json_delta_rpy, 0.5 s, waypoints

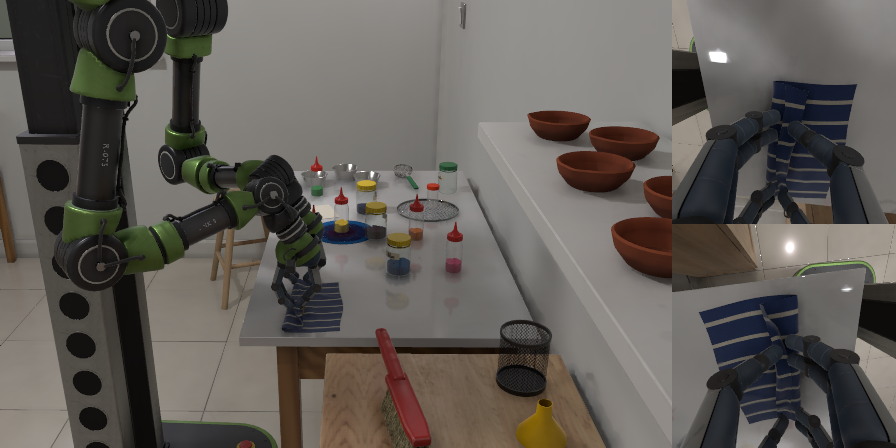R 325 -66 41, -8 0 -100, -100 -2 8, 3, tips 0 -10 145, 12 10 146, -12 10 146. L 323 52 43, -6 0 -100, 100 2 -6, 9, tips 0 13 145, 12 -12 147, -12 -14 146. Base. Camera 507 -1347 728, -7 93 -37, 100 7 -1

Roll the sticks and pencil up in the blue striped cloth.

{"right": {"position": {"x": -2.8, "y": 0.5, "z": -1.6}, "rotation": {"roll": 0.0, "pitch": -4.4, "yaw": 0.0}, "grip": 0.03, "thumb": {"thumb_x": 0.0, "thumb_y": -1.4, "thumb_z": 0.2}, "index": {"index_x": 0.0, "index_y": 0.5, "index_z": 1.1}, "middle": {"middle_x": 0.0, "middle_y": 0.3, "middle_z": 1.1}}, "left": {"position": {"x": -4.0, "y": -0.2, "z": -1.3}, "rotation": {"roll": 0.2, "pitch": -3.6, "yaw": 0.0}, "grip": 0.00, "thumb": {"thumb_x": 0.0, "thumb_y": -6.0, "thumb_z": -2.0}, "index": {"index_x": 0.0, "index_y": 6.0, "index_z": -1.8}, "middle": {"middle_x": 0.0, "middle_y": 6.0, "middle_z": -1.9}}, "base": {"forward": 0.0, "left": -0.1, "turn_left": 0.0}}
